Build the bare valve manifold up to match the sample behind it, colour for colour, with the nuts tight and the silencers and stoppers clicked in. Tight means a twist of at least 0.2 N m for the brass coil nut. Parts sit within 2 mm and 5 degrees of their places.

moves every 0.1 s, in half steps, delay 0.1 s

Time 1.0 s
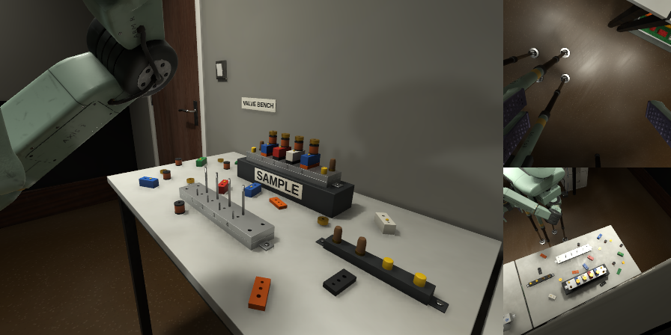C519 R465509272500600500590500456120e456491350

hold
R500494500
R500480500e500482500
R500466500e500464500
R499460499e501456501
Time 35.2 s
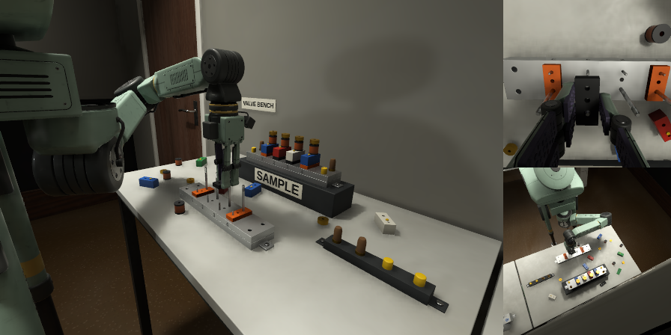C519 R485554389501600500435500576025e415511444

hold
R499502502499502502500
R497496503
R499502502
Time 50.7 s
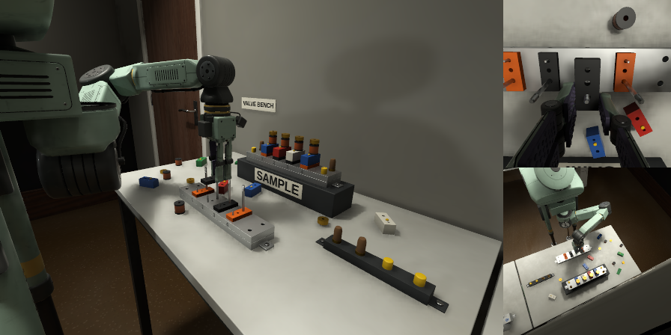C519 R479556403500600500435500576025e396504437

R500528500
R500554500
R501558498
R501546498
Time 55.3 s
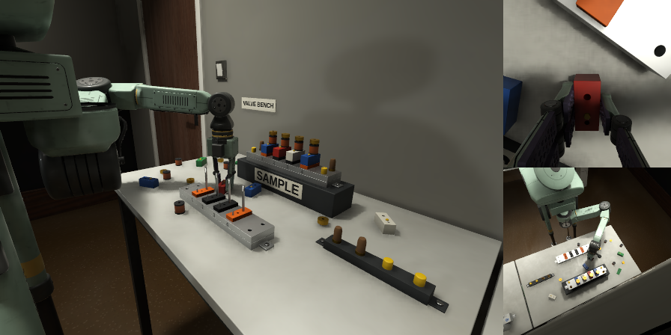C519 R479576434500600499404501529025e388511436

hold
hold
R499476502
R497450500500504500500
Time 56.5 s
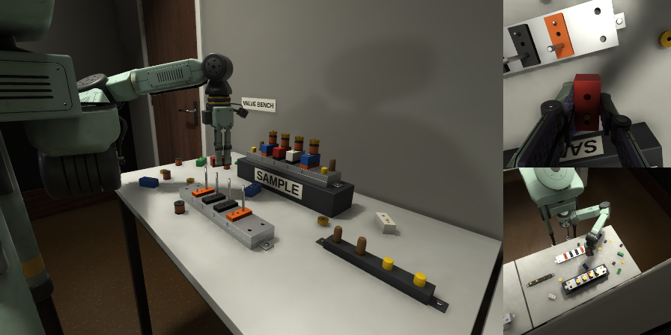C519 R478550425500600500476500597025e390509437

R495478465500610500500e506492499
R495480465500612500500e506492499
R495482465500612500500e506494499
R497482466500612500500e509496502
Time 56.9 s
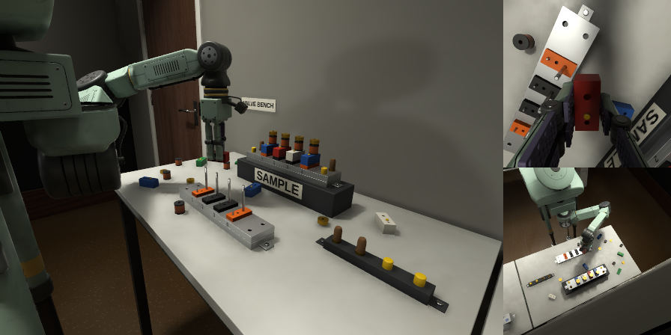C519 R477546417500600501554500584025e391507437

R497486466499610502500e509494502
R498490465499610502500e510490501
R497492463500608500500e510498503
R497494463500612500500e512500505
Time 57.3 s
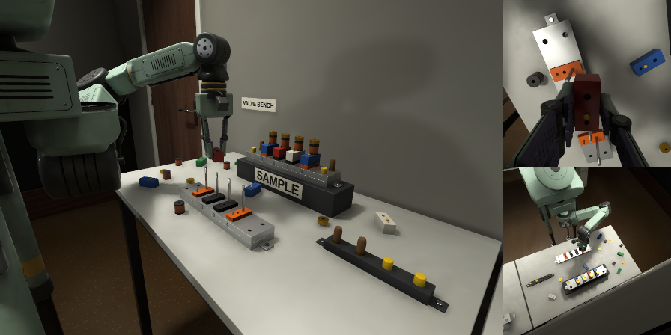C519 R476543410500600500598500520025e394506437

R495498465500612500500e512496502
R497500466499608502500e516504508
R497506469500592500500e513504506
R498512477500570500500e506502502
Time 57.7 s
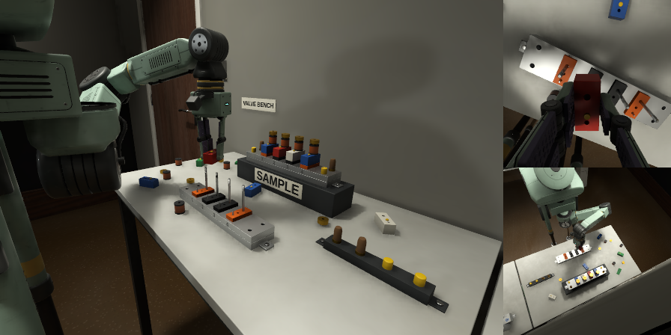C519 R475542403500600501583500444025e396506438

R499518486500542500500e503506503
R498522493499520502500e502514507
R498520499e501514506
R500512500500502500500e500508503
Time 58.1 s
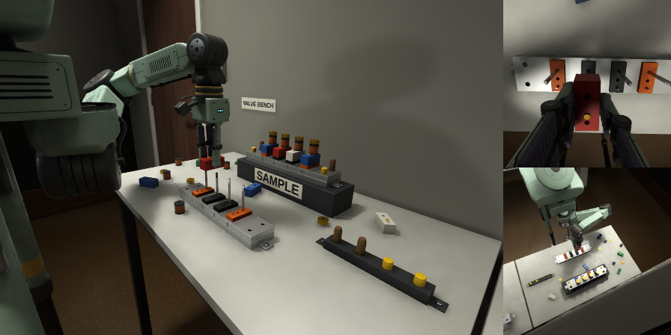C519 R475547400500600500565500424025e397508439

R502506501e497502500
hold
hold
hold
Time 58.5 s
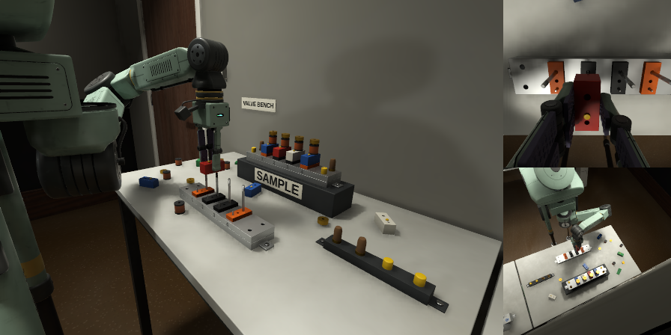C519 R475548400500600500565500424025e397508439

R501510498
R501520496
R500516497
hold
hold
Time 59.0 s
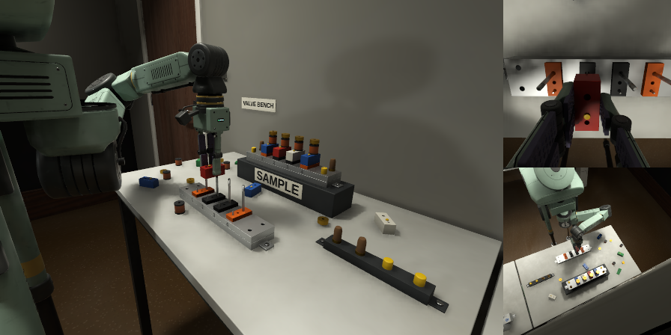C519 R475551400500600500565500424025e397510439

hold
R500514500
R499528502
R499522502
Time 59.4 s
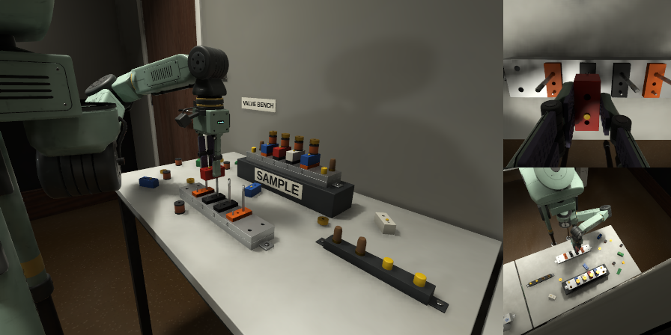C519 R475554400500600500565500424025e397511440

hold
hold
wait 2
R500526500
R502550501
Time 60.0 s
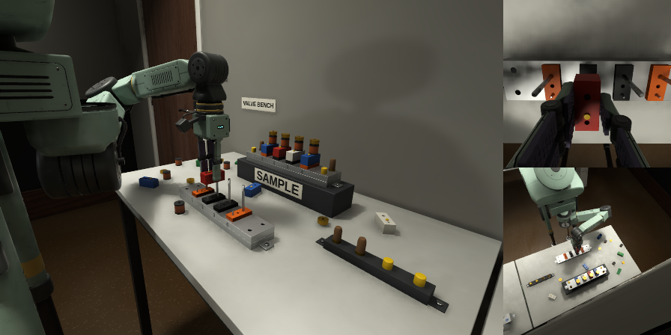C519 R475555400500600500565500424025e396513440

R500552500
R500538500
R500524500
R500516500500500500515
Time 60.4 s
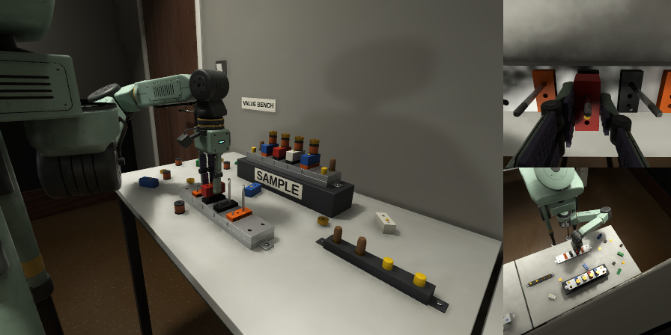C519 R475565400500600500565500424025e396517441

hold
R500504500
hold
hold
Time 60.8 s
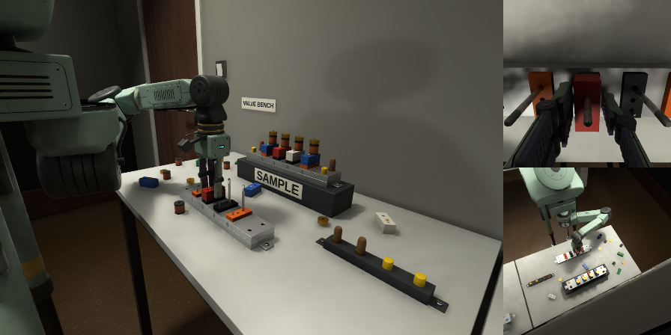C519 R475566400500600500565500424040e396517441

hold
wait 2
R500480500
R500460503e497478495
R511446515500496500500e505470494
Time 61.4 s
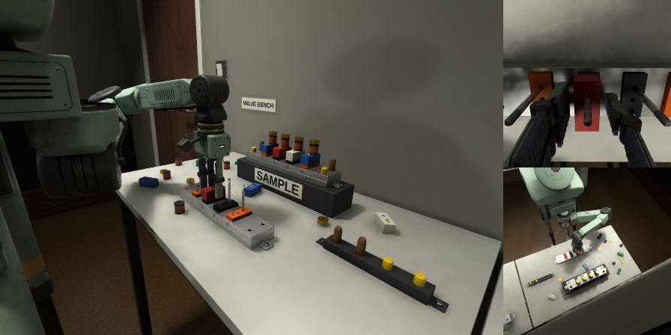C519 R475563400500600500565500424040e396515441

R528446531500490500500e513470497
R552462553500484500500e531478503
R569488570500480500500e540488508
R578512578500480500500e548496511
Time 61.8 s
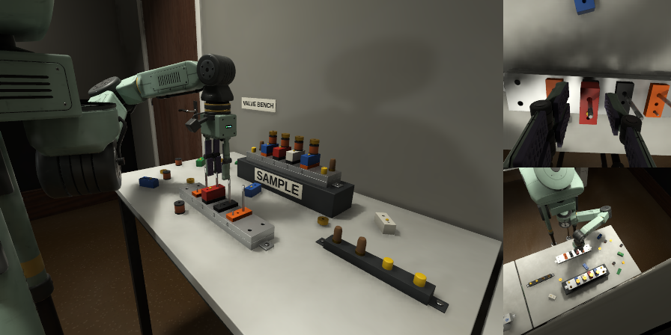C519 R483554408500600500571500429040e402511441

R578526578500480500500
R570538572501480498500
R559546560501484498500
R539544540501490498500
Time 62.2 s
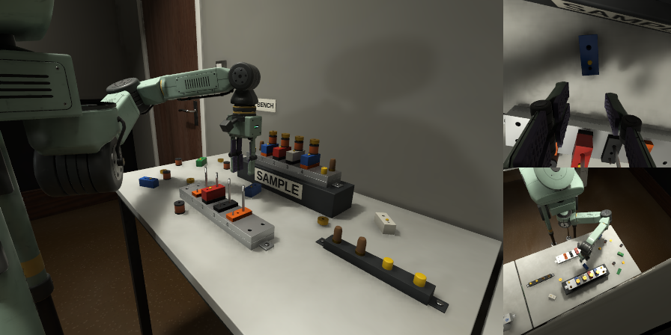C519 R498560424500600499580500440040e412513444

R522538524503494500500
R509526510
R503516503
R500508500501500498500
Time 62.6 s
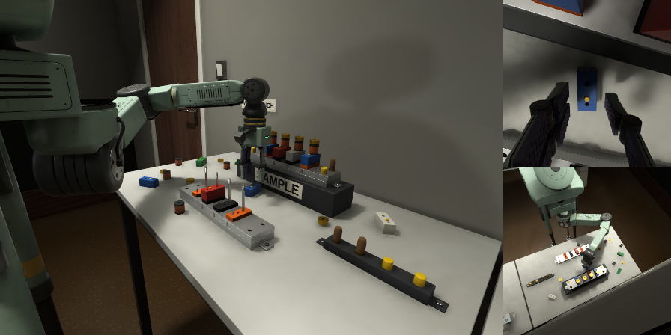C519 R502567429500600500582500443040e414515445

hold
hold
R500528500
R498554499
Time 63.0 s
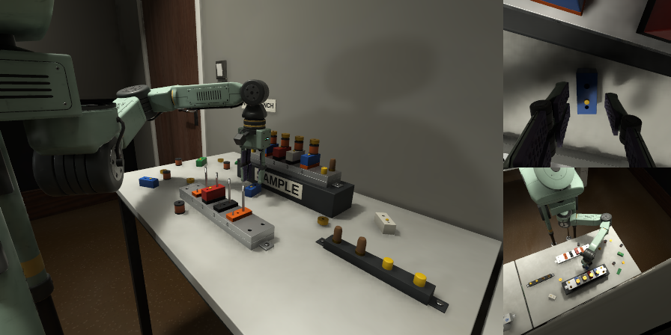C519 R502568429500600501582500443040e414517445

R500548497
R501526498
R500510500
hold
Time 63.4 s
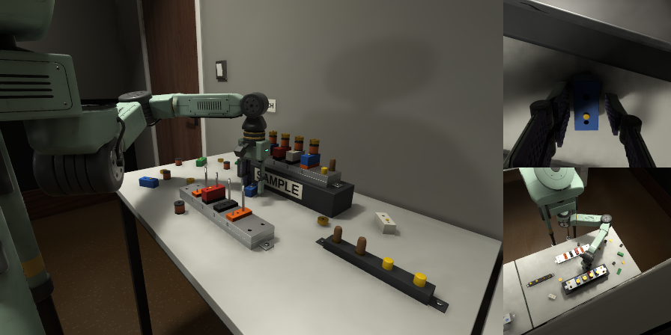C519 R502576428500600500582500443040e414520446

hold
R500498500500500500473
hold
hold
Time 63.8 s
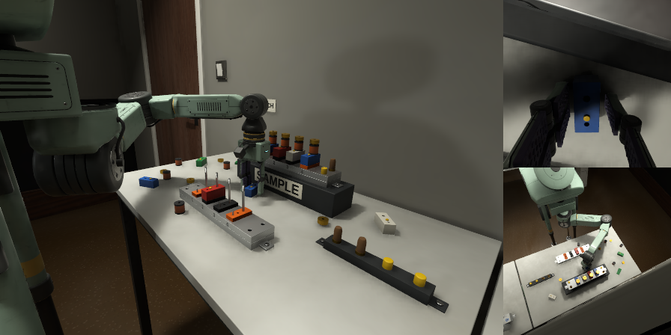C519 R502577429500600500582500443036e414520446

hold
hold
hold
hold
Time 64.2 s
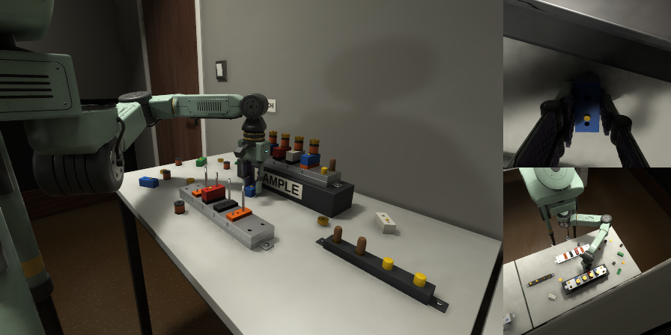C519 R502576429500600500582500443025e414520446

hold
hold
hold
R500478497
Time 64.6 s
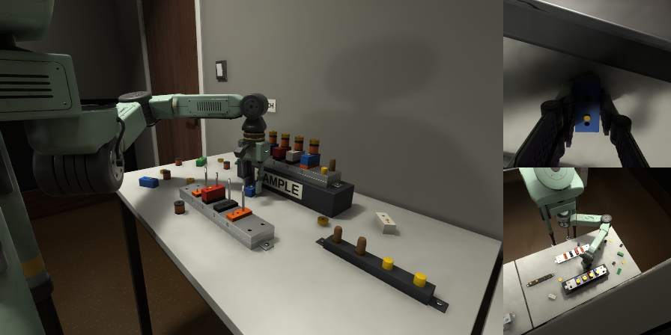C519 R502576429500600500582500443025e414520446

R499454489
R495432472500504500500
R490424450500508500500
R485418428500512500500
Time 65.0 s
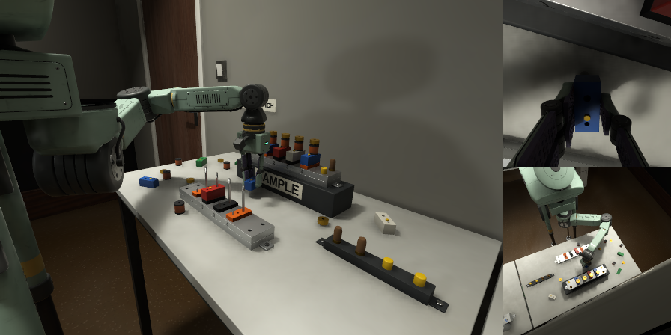C519 R501566424500600501581500442025e414513444

R480420411499514502500
R479428397499516502500
R475438386499518502500
R477452384497518500500e531458484
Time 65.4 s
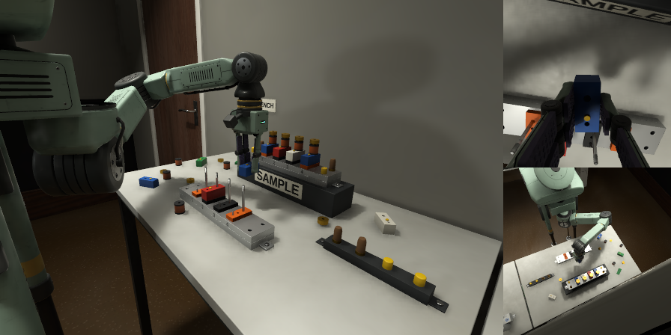C519 R498550405501600501575500434025e418504442

R477460387497518500500e535458483
R480480402499516502500e537468487
R484500422499512502500e535480490
R493518455497508500500e521496497
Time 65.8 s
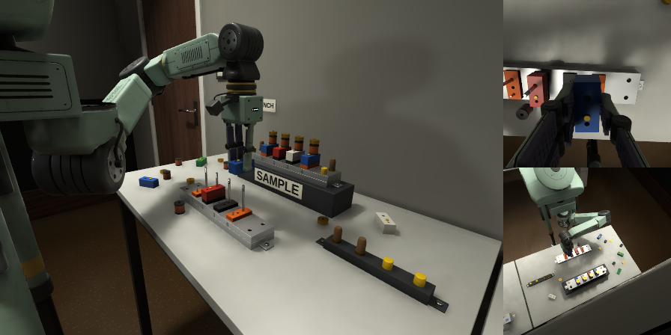C519 R493543383501600502566501425025e425496439

R498524480
R501520496
R500514500
hold
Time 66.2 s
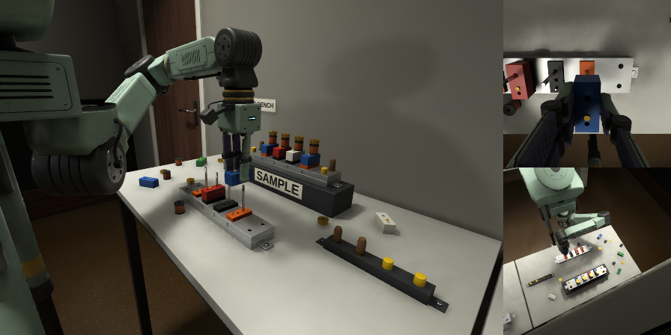C519 R493547379501600500564500423025e426498439

hold
hold
R502512501
R502524501
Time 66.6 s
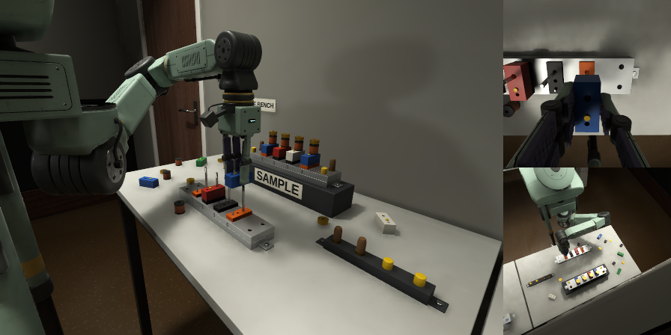C519 R493548379501600500564500423025e426498439

R502520501
hold
hold
hold
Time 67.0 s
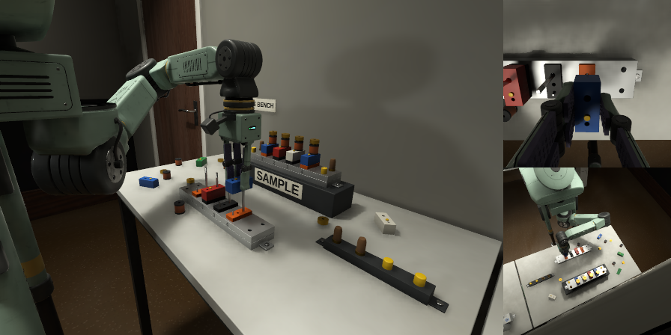C519 R493551379501600500564500423025e427499440

R500512500e509520508
R500524497e521540515
R500520497e518534513
hold
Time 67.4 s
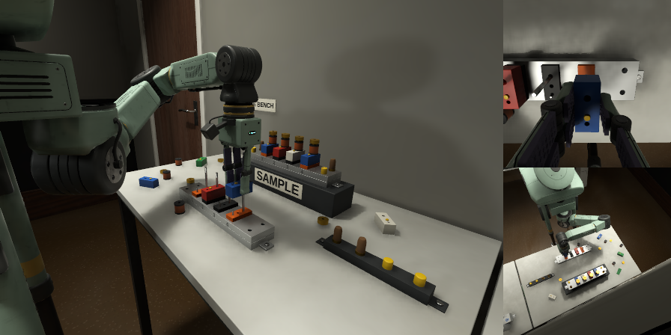C519 R493555379501600500564500423025e429505442

hold
R500500500
R500504500
R500526500
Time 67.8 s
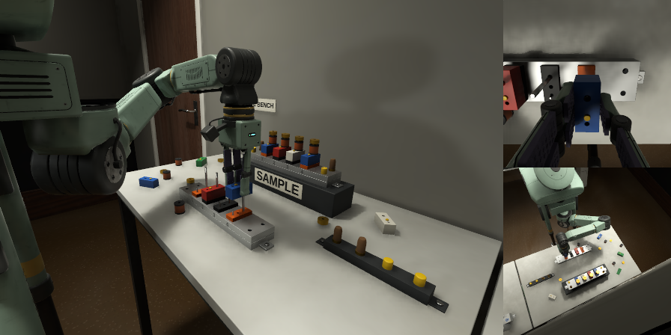C519 R493555379501600500564500423025e429505442

R497546500
R499548502
R500538500
R500526500
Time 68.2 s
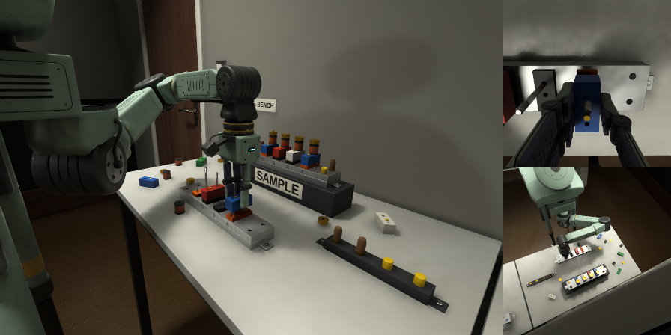C519 R493564379501600500564500423025e430509443

R500516500500500500515
hold
hold
hold
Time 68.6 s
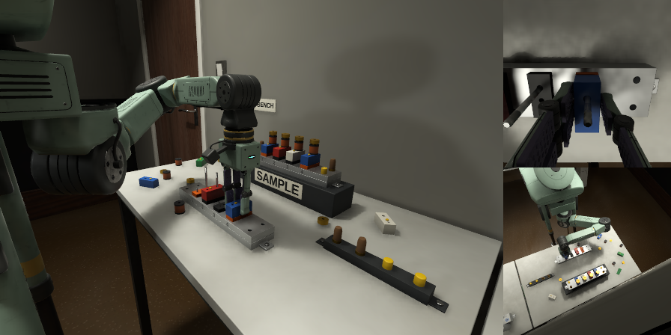C519 R493566379501600500564500423036e430510444

hold
hold
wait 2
R500478500
R500450500
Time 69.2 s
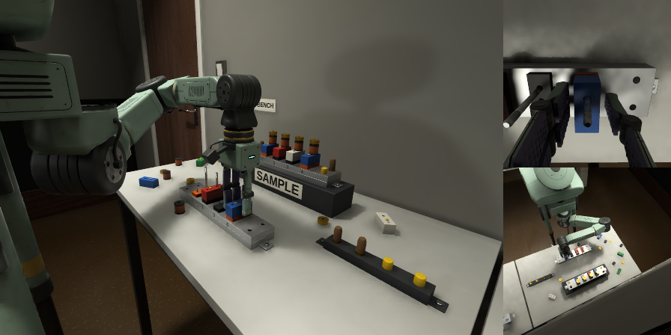C519 R493565379501600500564499423040e430509443

R500422500
R507406498500498500500
R545416499502488501500
R589444499500478503500
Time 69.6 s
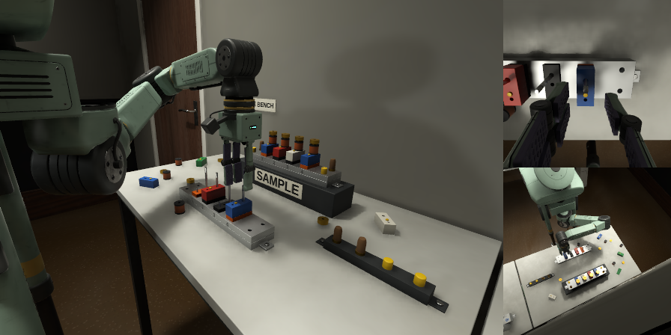C519 R497547379501600500567500426040e432501440

R625476500499470502500e600480471
R643500500500464500500e614500470
R646518499501462498500e612504463
R647524498501462498500
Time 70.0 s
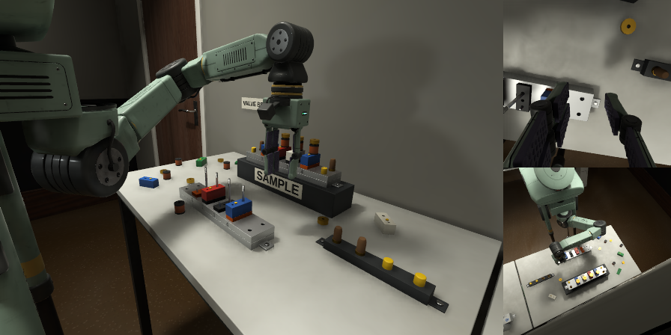C519 R524545379499600500583501444040e455499434

R645528501501464496500
R644532505501464496500
R641540506500464497500
R640546504501464498500
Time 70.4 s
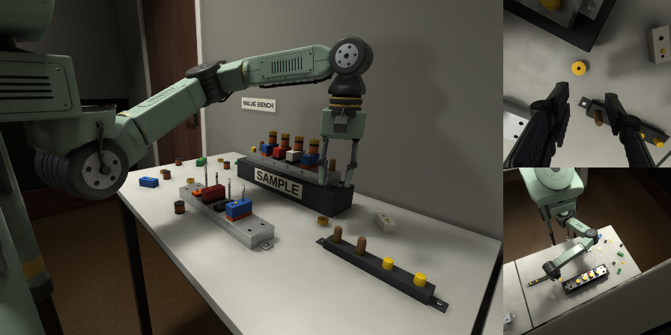C519 R554552380499600499594501467040e476502423

R625550503503468497500
R607554503503472497500
R573550503501482496500
R547546503501488496500
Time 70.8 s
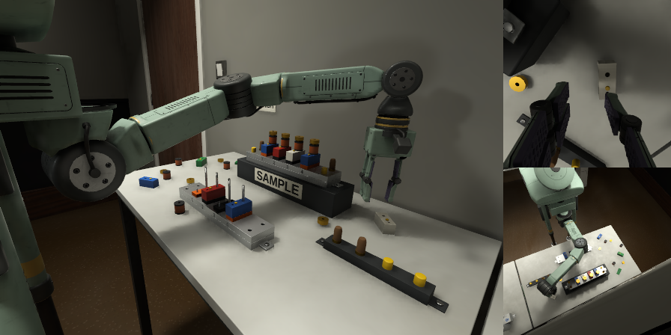C519 R576562381499600500599501486040e492509410

R523536504
R507522501
R500512500
hold
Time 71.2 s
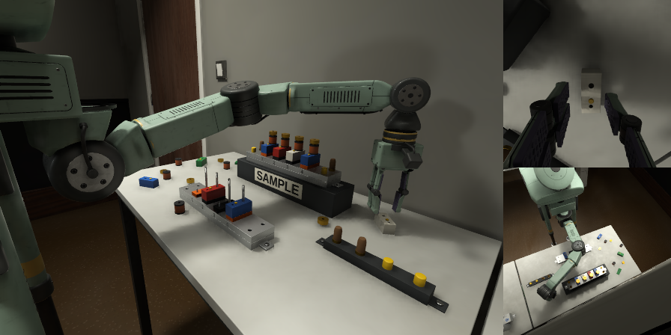C519 R579567381500600500599500488040e494512409

hold
hold
R504512498
R507524495
R507536495
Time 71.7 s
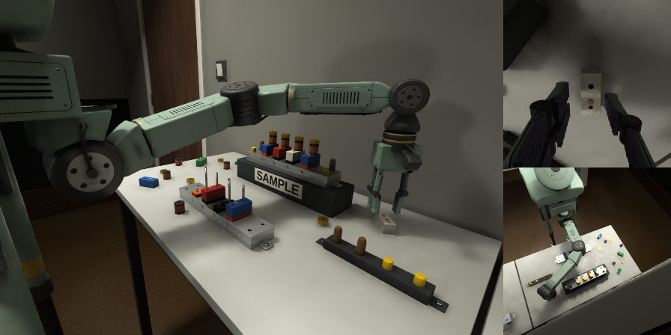C519 R580569381500600500599500488040e494513409

R504536498
R501530498
R500520500
hold
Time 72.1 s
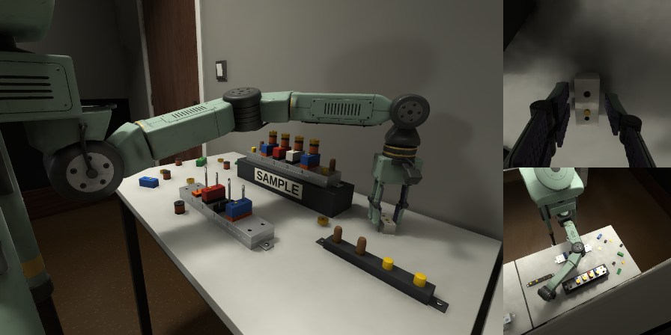C519 R581575380500600500599500488040e495516410

hold
R500500500500500500473
hold
hold
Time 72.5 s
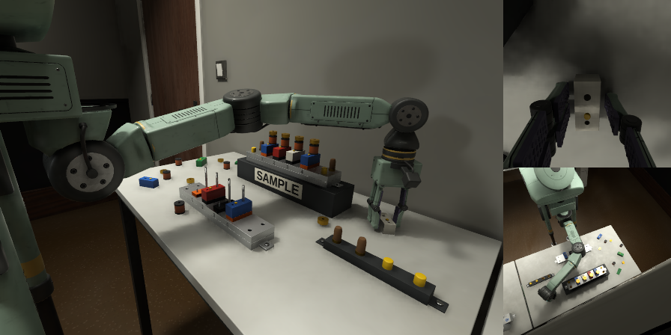C519 R581576380500600500599500488039e495517410

hold
hold
hold
hold
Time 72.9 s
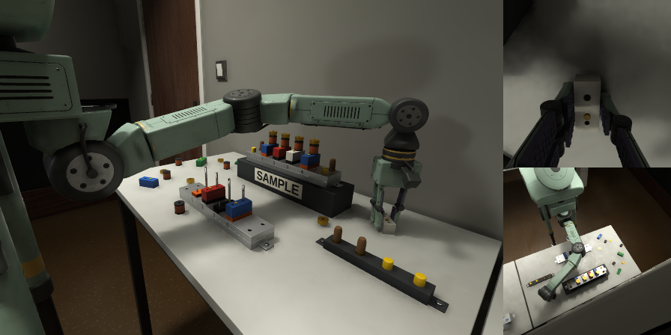C519 R581576380500600500599500488026e495517410

hold
hold
hold
R494480501500502500500
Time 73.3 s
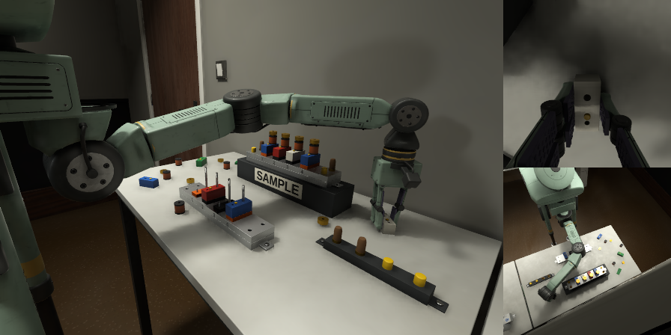C519 R581576380500600500599500488025e495517410

R484458500500504500500
R461438504500508500500
R437434507500514500500
R410434511500520500500
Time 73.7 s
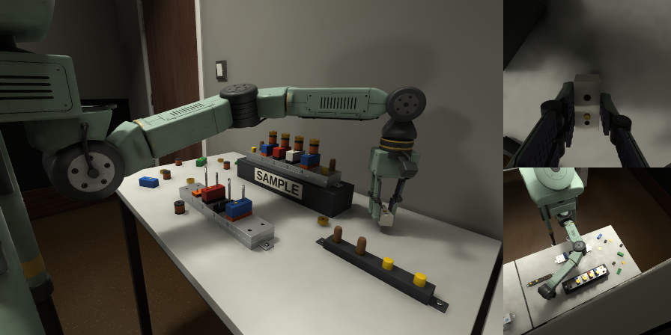C519 R575567381501600500599499484025e489510415

R393438510499524502500
R382444511500526503500
R379452511500528503500
R379460511499528504500
